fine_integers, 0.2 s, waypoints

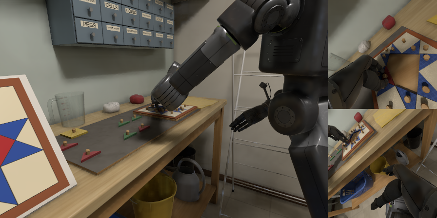R 255 -8 -9, -21 87 -45, 91 0 -42, 96, tips 15 -12 123, 21 106 124, 4 106 125, -13 107 122, -28 104 102. L 524 281 44, 0 0 -100, -85 -53 0, 11, tips 15 -28 125, 15 -65 125, 7 -44 74, -10 -40 66, -21 -39 60. Base. Camera -390 665 305, 88 -39 -26, -41 -91 -1
25487,-840,-885,-16470,-12632,-5260,9600,1494,-1197,12309,2112,10565,12424,394,10619,12530,-1255,10669,12162,-2816,10436,10223,52407,28084,4417,-27457,15214,-13,1119,1481,-2829,12459,1530,-6539,12520,672,-4356,7383,-1013,-3997,6604,-2134,-3907,5953,0,0,0

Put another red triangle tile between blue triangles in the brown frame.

25484,-838,-885,-16471,-12631,-5259,9600,1493,-1193,12310,2112,10562,12425,393,10616,12531,-1256,10666,12164,-2816,10434,10224,52406,28105,4690,-27455,15213,-16,1135,1499,-2879,12466,1523,-6537,12508,667,-4328,7362,-1020,-4007,6559,-2100,-3896,5951,-2,-10,3
